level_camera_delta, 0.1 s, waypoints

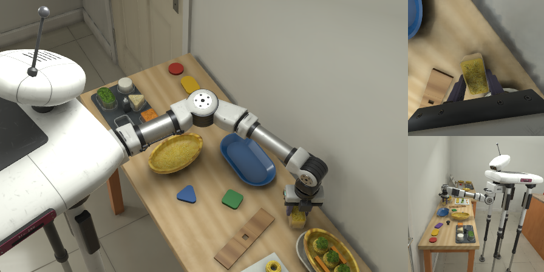R 352 1376 779, 0 100 0, 100 0 1, 43. Base. Camera 1418, 4 79 61, 100 -5 0

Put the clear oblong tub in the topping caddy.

R497463501500498500489 B500500500
